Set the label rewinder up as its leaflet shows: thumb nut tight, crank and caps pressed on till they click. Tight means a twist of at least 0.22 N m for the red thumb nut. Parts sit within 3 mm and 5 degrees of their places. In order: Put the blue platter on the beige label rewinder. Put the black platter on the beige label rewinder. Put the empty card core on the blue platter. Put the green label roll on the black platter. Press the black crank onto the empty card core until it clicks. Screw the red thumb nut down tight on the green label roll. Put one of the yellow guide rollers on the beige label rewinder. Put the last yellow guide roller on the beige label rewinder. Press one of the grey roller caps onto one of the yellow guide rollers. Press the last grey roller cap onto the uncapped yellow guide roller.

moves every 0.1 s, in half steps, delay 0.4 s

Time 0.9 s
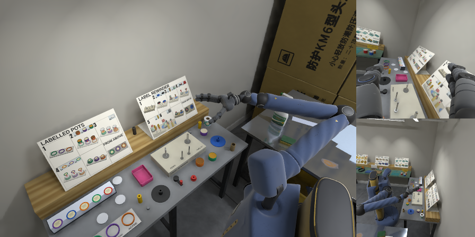C541 R537691493406508468467479592152t500408677i515590678m485590678e722689475

R498462496e503466501
R498458496e503462501
R499454498e502460499
R499456498e502460499
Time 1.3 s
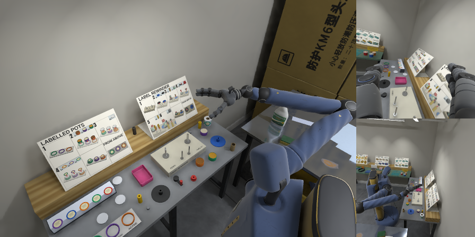C541 R537683493406508468467479592152t500408677i515590678m485590678e722680474

R498454496e502462499
R499456498e502462499
R499460498e502462499
R499456498e502462499
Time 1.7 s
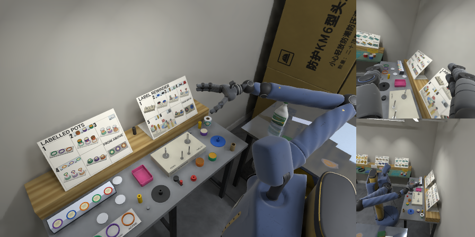C541 R537673493406508468467479592152t500408677i515590678m485590678e722671475

R498458496e502464499
R498460496e502466499
R499460498e502466499
R499462498e502466499
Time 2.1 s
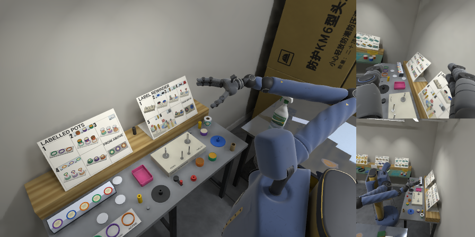C541 R537664493406508468467479592152t500408677i515590678m485590678e722662475

R499462498e502466499
R498462496e502466499
R498460496e502466499
R498462496e503468501
